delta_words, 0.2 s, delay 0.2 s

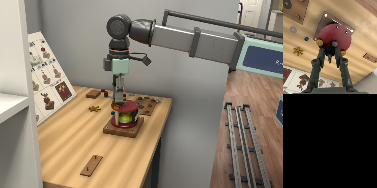R -63 352 874, -1 100 -1, 29 0 -96, 26. Base. Camera 466, 2 36 93, 100 -4 0

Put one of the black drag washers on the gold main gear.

R right 1 down 4 tipaway 0 close 6 B500500500
